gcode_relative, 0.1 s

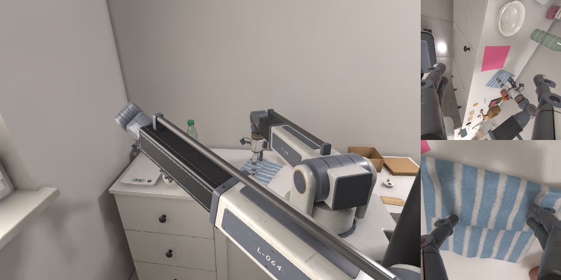R 229 -658 818, 1 2 -100, -17 -98 -2, 104, tips 0 -59 145, 12 62 146, -12 63 146. L 521 -327 1039, -21 -52 -83, 23 -85 47, 126, tips 0 75 145, 12 -74 147, -12 -74 147. Camera 242 363 1478, 18 -87 -46, -98 -18 -5

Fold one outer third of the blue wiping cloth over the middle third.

T1 G91 G1 X0.4 Y1.3 Z-0.1 A0.0 B0.0 C0.0 S109.9
T1 M100 (thumb) 0.0 -2.6 0.0
T1 M100 (index) 0.0 0.8 0.9
T1 M100 (middle) 0.0 1.4 0.0
